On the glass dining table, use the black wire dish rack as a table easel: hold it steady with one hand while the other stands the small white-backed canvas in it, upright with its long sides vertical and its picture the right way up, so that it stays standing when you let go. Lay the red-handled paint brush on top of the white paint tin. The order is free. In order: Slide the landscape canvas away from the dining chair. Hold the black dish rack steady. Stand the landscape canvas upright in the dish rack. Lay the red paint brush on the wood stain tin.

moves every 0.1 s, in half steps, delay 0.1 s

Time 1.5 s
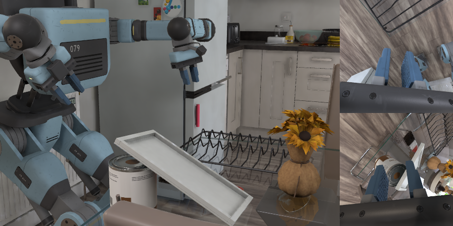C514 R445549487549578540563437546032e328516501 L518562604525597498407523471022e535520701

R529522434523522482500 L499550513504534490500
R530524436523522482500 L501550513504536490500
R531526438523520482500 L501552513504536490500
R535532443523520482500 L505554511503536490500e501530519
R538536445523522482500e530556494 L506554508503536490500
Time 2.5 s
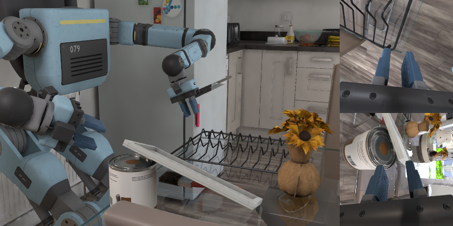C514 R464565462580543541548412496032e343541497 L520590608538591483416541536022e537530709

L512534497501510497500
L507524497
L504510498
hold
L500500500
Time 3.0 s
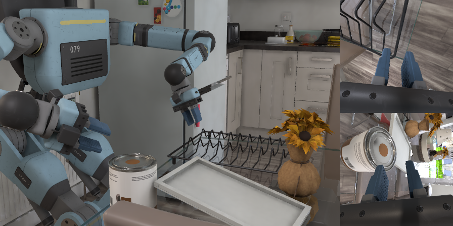C514 R465565463581543541548412496032e343541497 L522595608538591482418542539022e536533709

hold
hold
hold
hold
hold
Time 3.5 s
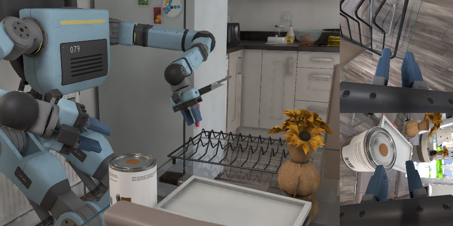C514 R465565463581543541548412496032e343541497 L522595608538591482418542539022e536533709

hold
hold
R509500505500504504500
R518500512500506511500
R528496521499510520500
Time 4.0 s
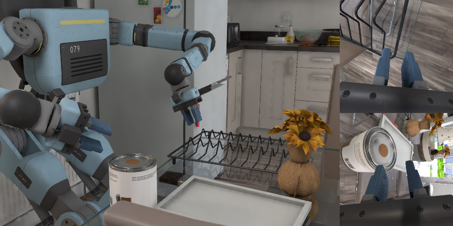C514 R467566464580546539551414495032e344541497 L522595608538591482418542539022e536533709

R537496528498516527500
R543494530498518531500
R543494530498518531500
R543498530498518531500
R543502530498516533500
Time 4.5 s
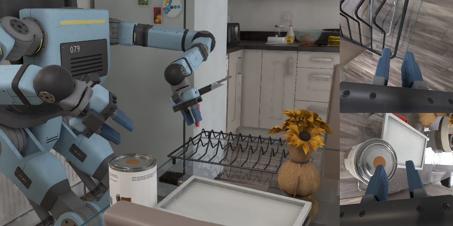C514 R478565472569568526572432487032e353541495 L522595608538591482418542539022e536533709

R543502532498516533500
R543504530498518531500
R544508529498518531500
R544514529498518533500
R544520528498518533500
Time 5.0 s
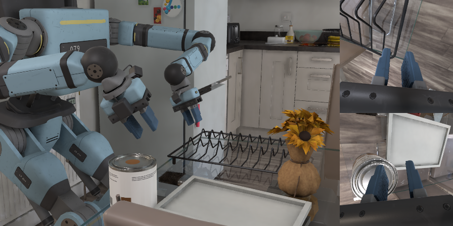C514 R490567480548586515586457474032e371544494 L522595608538591482418542539022e536533709

R541524526498516531500
R538530523498516531500
R533534523498518531500
R531540522498518531500
R528542521498516533500
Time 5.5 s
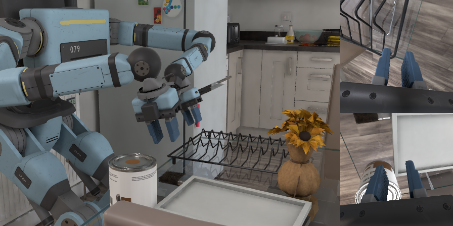C514 R500575487522597507590483460032e392546496 L522595608538591482418542539022e536533709

R525546518498516533500
R522550512497516529500
R522558511498512520500
R523562510500506511500
R518554508500502504500
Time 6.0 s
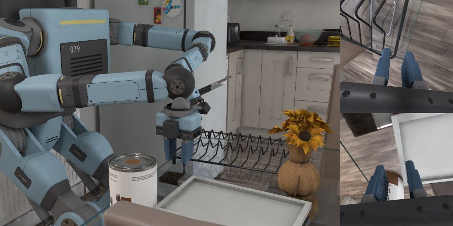C514 R506590491499600505586503450032e408549502 L522595608538591482418542539022e536533709

R511538506
R503518503
hold
R500500500
hold
R500502500
R502508499
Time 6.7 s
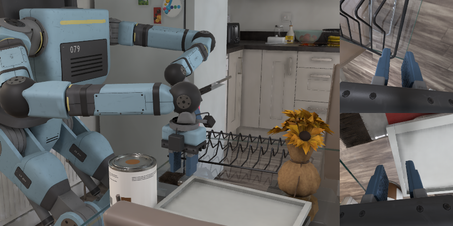C514 R508595492499600505586503449032e409551503 L522595608538591482418542539022e536533709

R503516501
R502526504501500497500
R501532502
R500532500
R501528502
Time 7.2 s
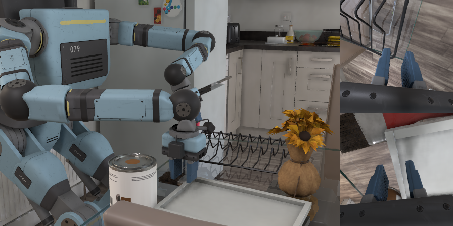C514 R508601492500600505586502449032e409554504 L522595608538591482418542539022e536533709

R501520502
R500512500
R500506500
hold
hold
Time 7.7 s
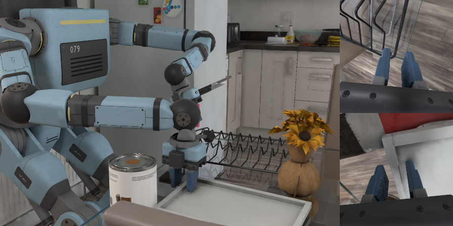C514 R508606492500600505586502449032e409555504 L522595608538591482418542539022e536533709

R500500500500500500468
hold
hold
hold
R499498498
R497486493502500506500
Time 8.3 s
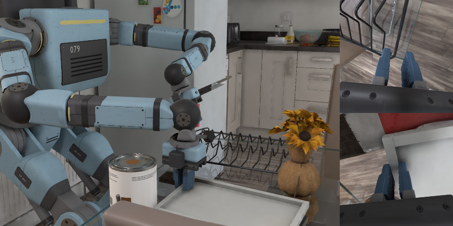C514 R508606492500600505586502449011e409555504 L522595608538591482418542539022e536533709

R497468486506500510500
R496446480511500517500
R494428474512500523500
R492422469510496530500
R492422469509492533500
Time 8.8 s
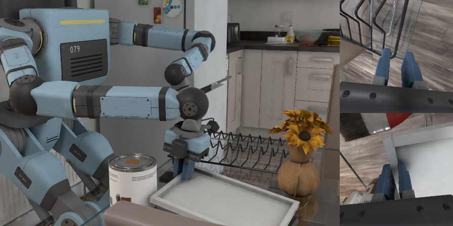C514 R507593487484598514585521451010e419546506 L522595608538591482418542539022e536533709

R486424471511492532500e558438520
R478428472512492530500e547420513
R461436473510492524500e515406494
R442446474506494519500e479408476
R427464476505496513500e450432468
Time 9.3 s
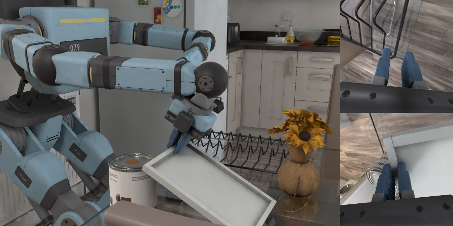C514 R499574479456587522578549461010e426525507 L522595608538591482418542539022e536533709

R428480482503498507500e435460464
R442494489e440474470 Le499500498
R462506496499500498500e455480480
R478508500498500494500e463486485
R481510501e469494489
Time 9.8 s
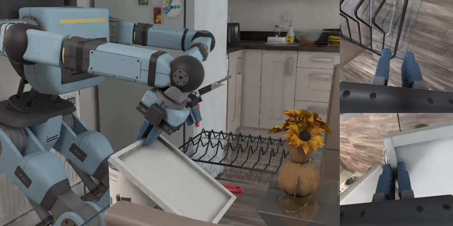C514 R485571476452585523577553464009e413517500 L522595608538591482418542539022e536532709

R487506501498500496500
hold
hold
hold
R498502501500500500531
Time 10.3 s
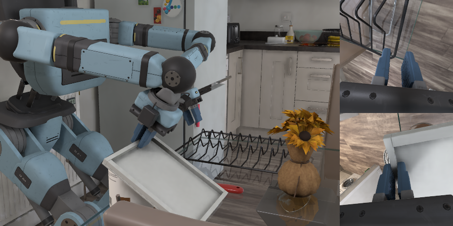C514 R482572476454586522578551463008e410517499 L522595608538591482418542539022e536533709

hold
hold
hold
hold
hold
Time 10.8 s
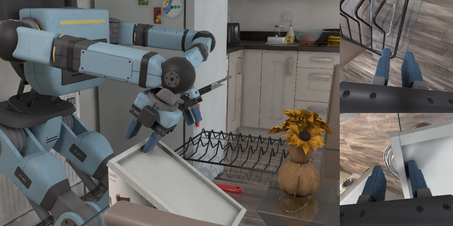C514 R482572476454586522578551463040e410517499 L522595608538591482418542539022e536533709

hold
hold
hold
hold
R509486496
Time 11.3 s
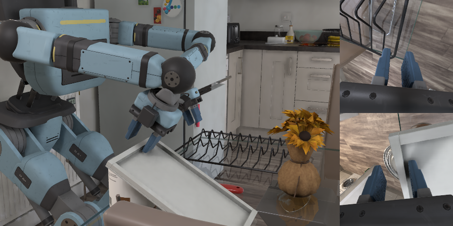C514 R482572476454586522578551463040e410517499 L522595608538591482418542539022e536533709

R518470491499500498500e519480510
R520460485500498489500e509470505
R516460481502496478500e490472497
R504472472503496471500e468484489
R494484470503496466500
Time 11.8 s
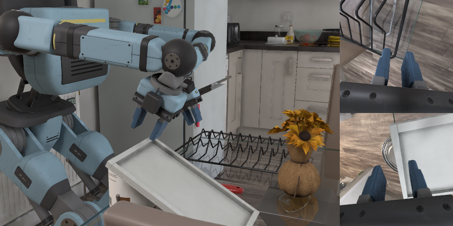C514 R486563472466592522585540465040e409512499 L522595608538591482418542539022e536533709

R490492470503496464500
R484498472503496464500
R482500473505494464500
R482500471505494464500
R482500471503494464500
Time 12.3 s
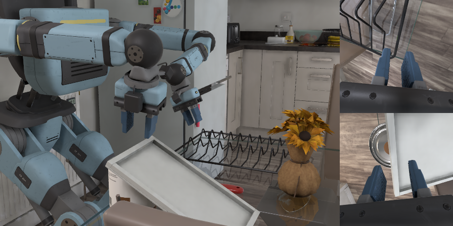C514 R482562464498597525595510471040e392513494 L522595608538591482418542539022e536533709

R482500471503496464500
R480500472505496465500
R480498472505494465500
R482496473503494464500
R484496472503496464500
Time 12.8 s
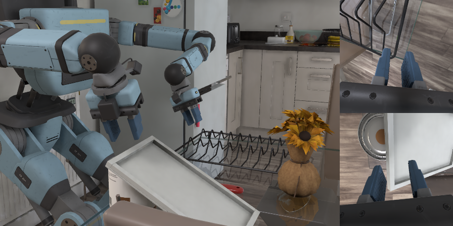C514 R477562456529591529594478476040e377518491 L522595608538591482418542539022e536533709

R482498471505496464500
R481498469505496464500
R480498472503494464500
R480498472503494464500
R480500472505496465500
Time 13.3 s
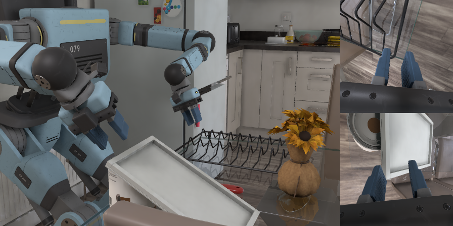C514 R472561448556576534583448479040e365523492 L522595608538591482418542539022e536533709

R479504474505496465500
R478510479503494464500
R479514480503494464500
R481520484505496464500
R483524490503496464500
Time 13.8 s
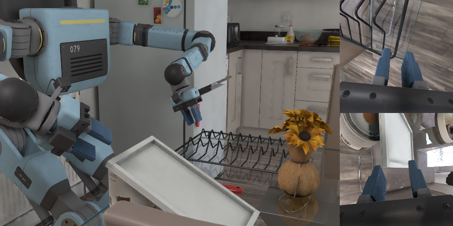C514 R466564442576551540562424480040e359529492 L522595608538591482418542539022e536533709

R488524496502496469500
R491524504504496472500
R494524507503498481500
R497520508501498491500
R500512506500498496500
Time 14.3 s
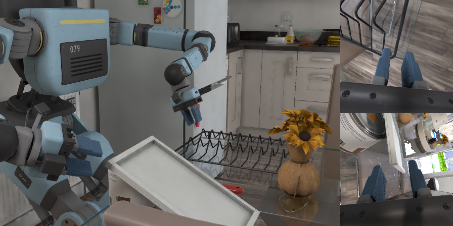C514 R464571442584533543545413480040e357534493 L522595608538591482418542539022e536533709

R501504502
hold
hold
R511504506 L504510500
R527510513 L510520498
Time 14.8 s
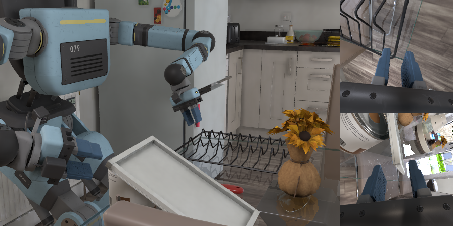C514 R465571443584532543544413479040e358534493 L523596608538591482418542539022e536533709

R542516519 L516532496
R550520523 L516540496
R548518523 L514536497
R538514519e523504499 L511526495
R528512515499500498500e519500499 L508520494
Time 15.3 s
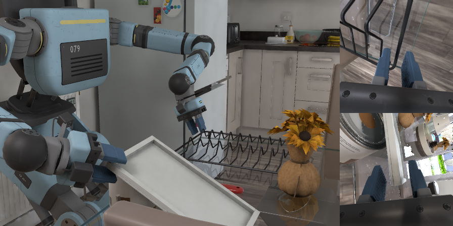C514 R476576449584533543544413479040e364537493 L526605607538591482418542539022e535538708

R520508511e513502499 L507516495
R511506506 L503510497
hold
hold
hold
R500500500500500500460 L500500500500500500478
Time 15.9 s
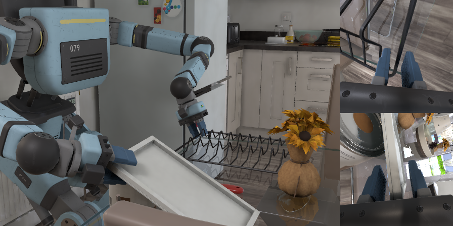C514 R479577450584532543544412480040e366537493 L527607606538591482418542539022e535539708

hold
hold
hold
hold
hold
R500490500
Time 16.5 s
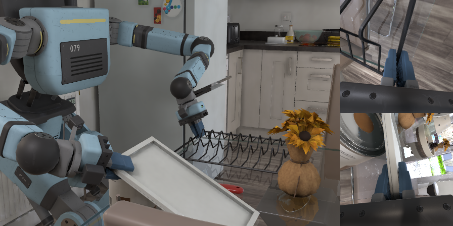C514 R479577450584532543544412480011e366537493 L527607606538591482418542539006e535539708

R500474500500500500500
R502456499
R503442501503500501500
R502446504
R502458504503500501500
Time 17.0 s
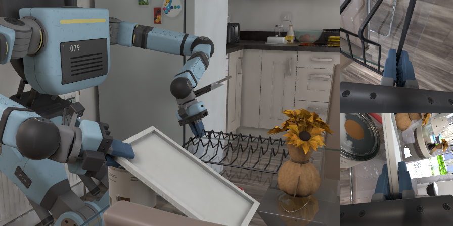C514 R480567450584534543546414479011e364533492 L527607606538591482418542539006e535539708

R502474504
hold
R500498500
hold
hold
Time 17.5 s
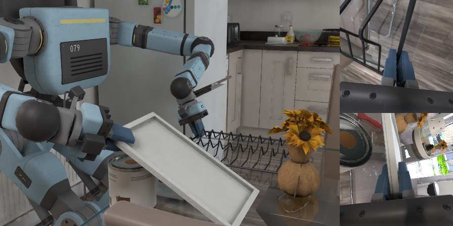C514 R480563451583534544546414478011e364532492 L527607606538591482418542539006e535539708

R504480505501500502500
R508458510502500506500
R513436521506500508500
R519422531507500512500
R525412540507500512500
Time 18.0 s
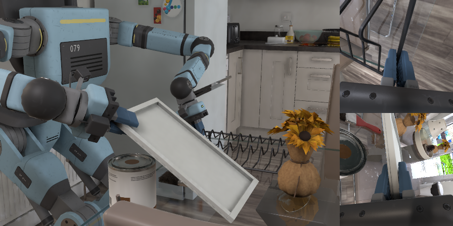C514 R483551455580539545553419476011e364528492 L527607606538591482418542539006e535539708

R528410547507500512500e507464497
R528416553507500512500
R531420559507500512500
R535424564510500513500
R539430568510500513500
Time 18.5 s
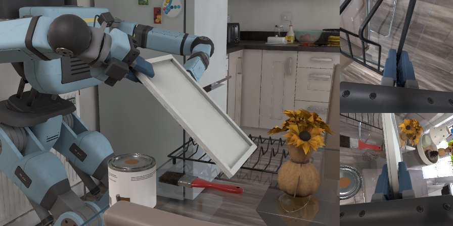C514 R491528470574547548564430470011e367519491 L527607606538591482418542539006e535539708

R541444578508500514500
R542460587509500516500e529472501
R542478593509498518500
R545490594509498516500
R547500593509500516500
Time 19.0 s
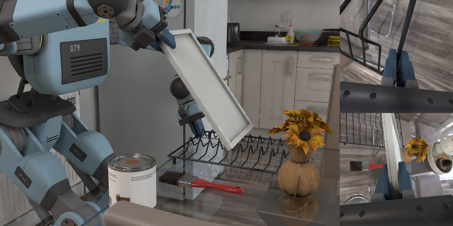C514 R503519494565555552575444465011e377513492 L527607606538591482418542539006e535539708

R549502592511500517500
R551502594509500518500e559478508
R554502595509500518500
R552502591509502516500
R552508589509500518500
